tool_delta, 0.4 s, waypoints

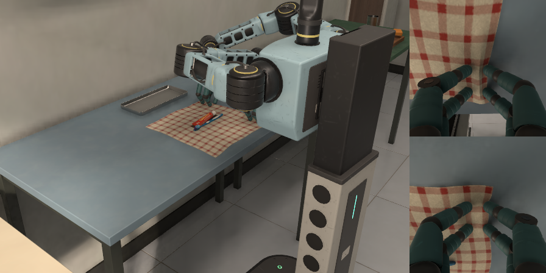R 18 699 1622, 0 100 0, 65 0 76, 14, tips 19 -15 131, 19 15 131, -19 15 131, -19 -15 131. L 192 700 1471, 0 100 0, 66 0 76, 14, tips 19 15 131, 19 -15 131, -19 -15 131, -19 15 131. Base. Camera 715, 0 47 88, 100 0 0

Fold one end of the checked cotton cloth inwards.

R500494501500500500486t500508500i500492500m500492500r500508500 L501494502500500500486t500492500i500506500m500506500r500492500 B500500500
